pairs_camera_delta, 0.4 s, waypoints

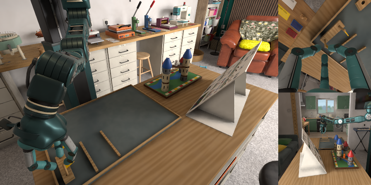R -211 176 398, 2 83 55, 60 -45 66, 22, tips 0 -19 153, 17 10 152, -17 10 153. Base. Camera 470, -2 -83 -56

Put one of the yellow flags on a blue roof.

position x=+0 y=+37 z=+27 rotation rx=+0.5 ry=-0.3 rz=+0.4 grip=-1 thumb thumb_x=+0 thumb_y=+2 thumb_z=+0 index index_x=-1 index_y=+0 index_z=+0 middle middle_x=+1 middle_y=-1 middle_z=+0
